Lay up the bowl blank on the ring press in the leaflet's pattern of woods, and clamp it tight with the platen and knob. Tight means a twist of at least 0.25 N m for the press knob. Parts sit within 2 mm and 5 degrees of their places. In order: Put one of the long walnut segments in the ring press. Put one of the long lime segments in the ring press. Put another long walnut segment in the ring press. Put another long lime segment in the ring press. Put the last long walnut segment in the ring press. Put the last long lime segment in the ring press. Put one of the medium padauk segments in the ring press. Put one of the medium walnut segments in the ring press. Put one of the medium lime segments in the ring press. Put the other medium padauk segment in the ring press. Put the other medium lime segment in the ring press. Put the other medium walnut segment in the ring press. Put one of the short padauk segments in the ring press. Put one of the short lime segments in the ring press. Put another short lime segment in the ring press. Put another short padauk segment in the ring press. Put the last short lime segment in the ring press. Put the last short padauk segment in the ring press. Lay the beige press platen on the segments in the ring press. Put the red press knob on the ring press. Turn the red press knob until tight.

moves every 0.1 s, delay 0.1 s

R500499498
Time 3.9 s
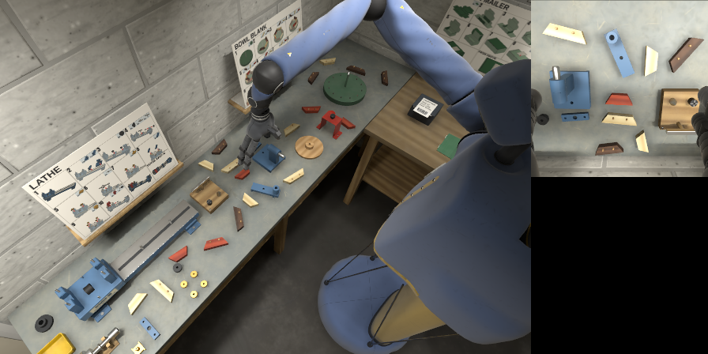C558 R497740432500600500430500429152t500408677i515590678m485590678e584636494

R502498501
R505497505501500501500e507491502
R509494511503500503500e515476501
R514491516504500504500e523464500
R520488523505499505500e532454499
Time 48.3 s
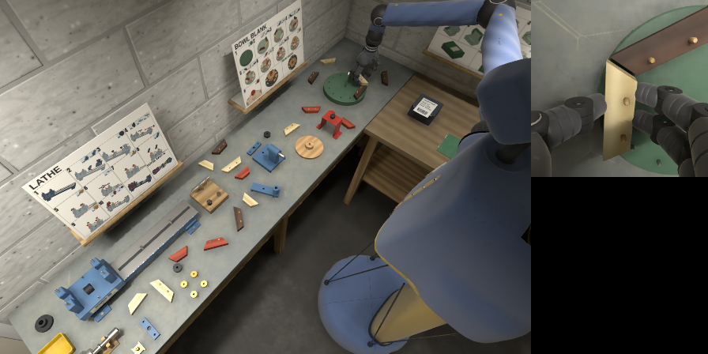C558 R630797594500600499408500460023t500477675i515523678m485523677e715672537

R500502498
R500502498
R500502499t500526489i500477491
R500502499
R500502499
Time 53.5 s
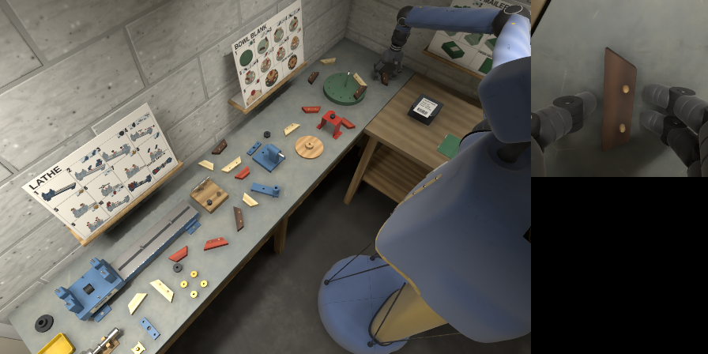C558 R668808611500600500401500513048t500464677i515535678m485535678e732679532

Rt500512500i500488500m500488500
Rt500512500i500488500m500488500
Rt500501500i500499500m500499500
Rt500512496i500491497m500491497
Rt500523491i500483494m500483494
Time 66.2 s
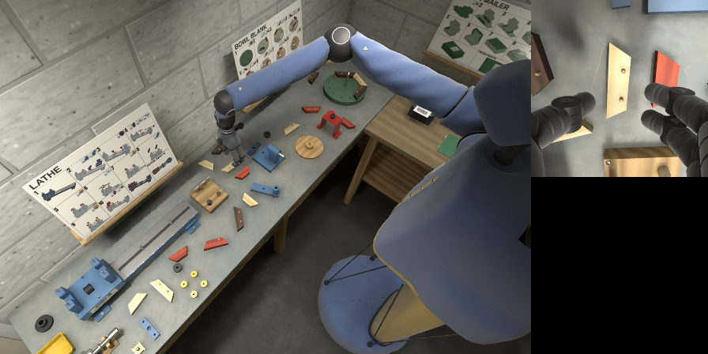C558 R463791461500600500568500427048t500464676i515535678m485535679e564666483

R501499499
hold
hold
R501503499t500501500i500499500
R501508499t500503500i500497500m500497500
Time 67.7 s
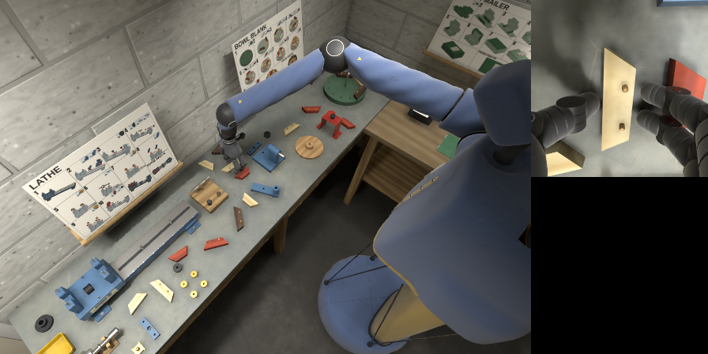C558 R464808462500600500568500427039t500468677i515530678m485530678e562676482

Rt500504500i500496500m500496500
Rt500505500i500490500m500495500
Rt500505500i500495500m500495500
Rt500505500i500495500m500495500
Rt500502500i500496500m500495500
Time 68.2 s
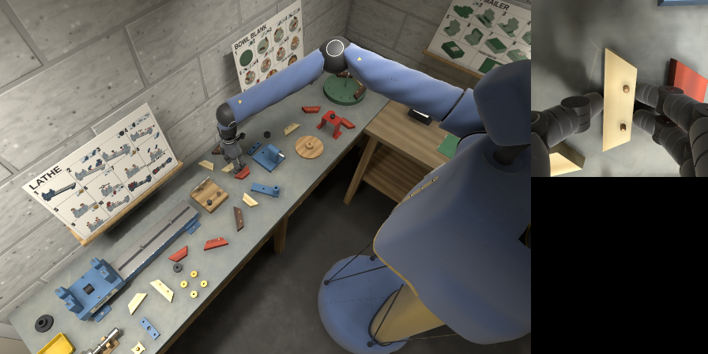C558 R463808462500600500568500427029t500473677i515524678m485525678e562676482

Rt500510497i500492498m500493498
Rt500521491i500484494m500485494
Rt500527488i500480492m500481492
Rt500524490i500482493m500483494
Rt500524490i500480493m500482493
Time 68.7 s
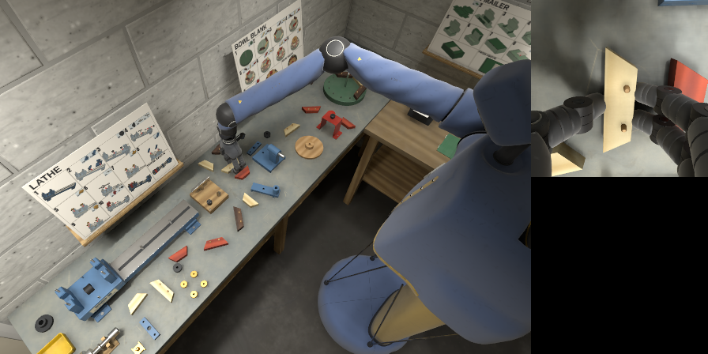C558 R463808462500600500568500427024t500476676i515522678m485522678e562676482

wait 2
R500493499
R500487499
R501480499
R502474499
R505469502
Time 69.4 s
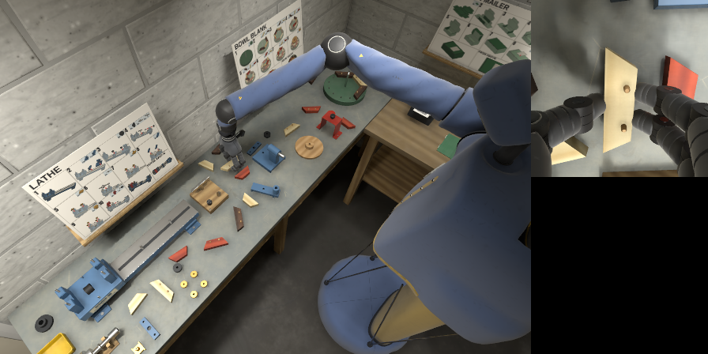C558 R464800462499600500568500427024t500476676i515522678m485522678e563671483

R510466505e508476506
R518463510500499500500
R527463515500498500500
R535469521500498499500
R540475526
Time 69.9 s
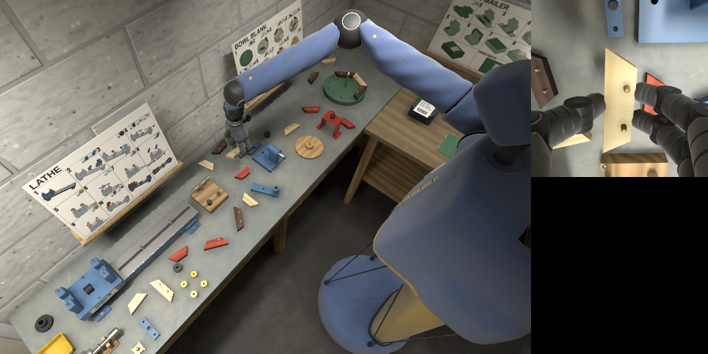C558 R473783467499600500569501428024t500476676i515522678m485522678e572658491

R542484530500499499500
R542492533500498499500
R542497534e536493529
R542498533499499499500e536494526
R542498533499498499500e537496526
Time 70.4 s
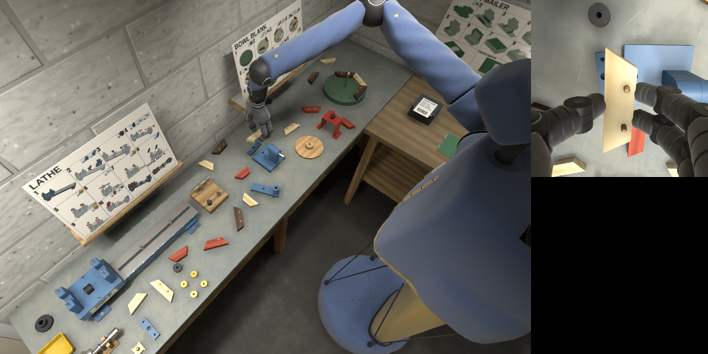C558 R496778485499600500571501430024t500476676i515522678m485522677e592650508

R541498533e537497525
R541498533500499499500e537497522
R540500533500499499500e537499520
R539499534
R539497536500499500500
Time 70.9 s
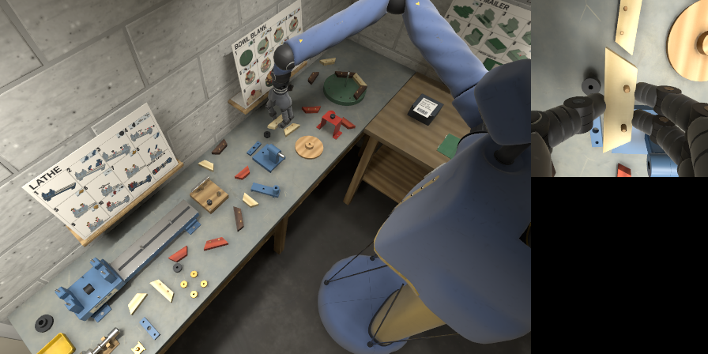C558 R520778507499600500573500431024t500476676i515522678m485522677e619647524

R539498536500498500500
R538499536501498499500e535499513
R537500537e533498511
R536500536500499499500e533500511
R536500537e537511514
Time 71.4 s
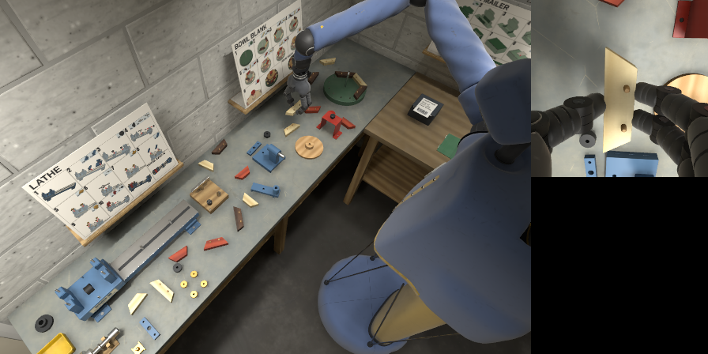C558 R539778525499600500575500433024t500476676i515522678m485522677e637646531

R536501539500498500500e539520515
R535503539
R535503539501499500500
R534502539501499499500
R533503540501499499500e524504504
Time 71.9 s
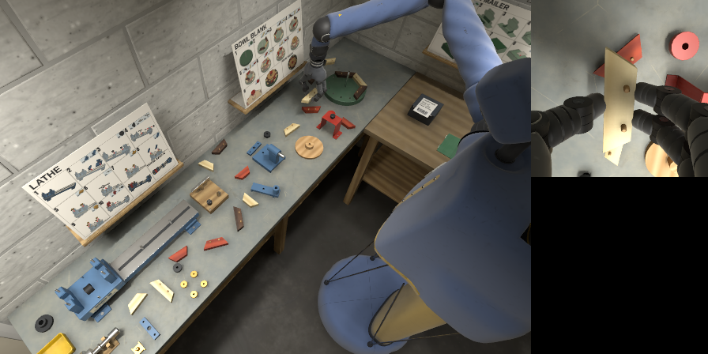C558 R561780550500600499576500436023t500476676i515522678m485522677e661651538

R530504540501498500500t500523491m500483494e524513505
R530504543e524521507
R526504545500499500500
R522505547
R520505546501499500500
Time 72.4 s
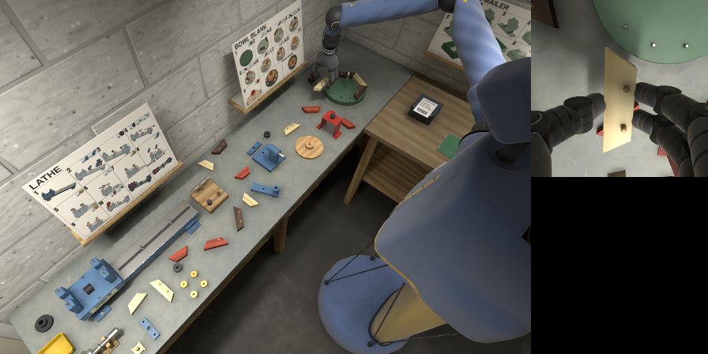C558 R576783575499600499578500437023t500476676i515522678m485522677e672658540

R522505545501498500500
R526504543
R526502538501499500500e505515503
R524503532e504516503
R518506523e499513502
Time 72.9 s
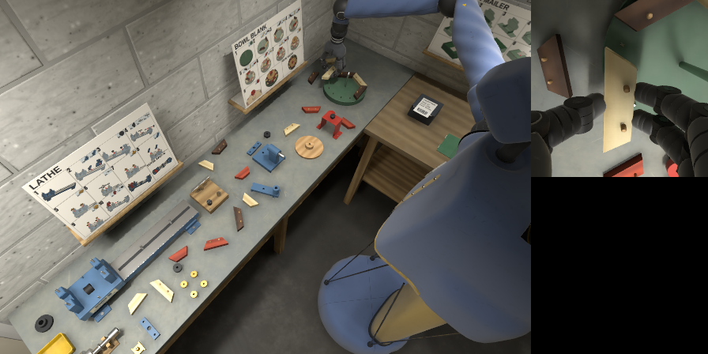C558 R588786597499600499580500439023t500476676i515522678m485522677e675662541

R510512511
R503516501
R501514497
R501511497501499500500
R502505498
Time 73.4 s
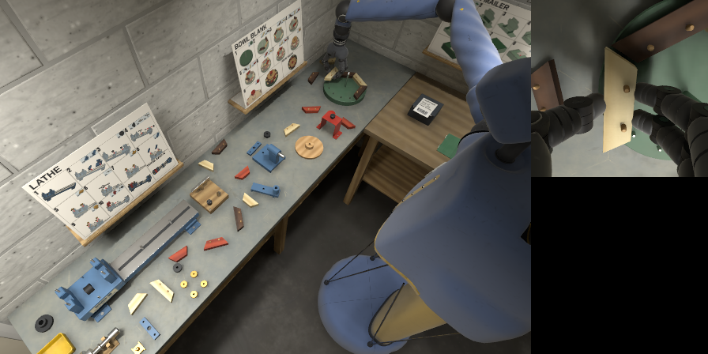C558 R592794601499600499580500440023t500476676i515522678m485522677e676668542

hold
hold
hold
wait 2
R499498498
hold
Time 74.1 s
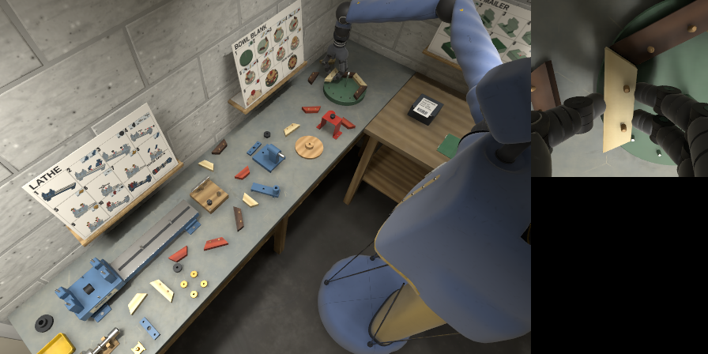C558 R592795601499600500580500440023t500476676i515522678m485522677e676668542

hold
hold
R500499498500501500500
R500501497
R501502497501501499500
R501503498
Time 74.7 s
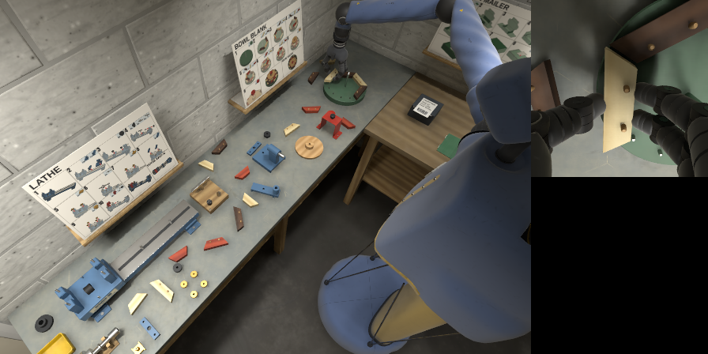C558 R592796601500600500579500439023t500476676i515522678m485522677e676668542

R500503498
R501504498
R501503498
R501503499
R500502499
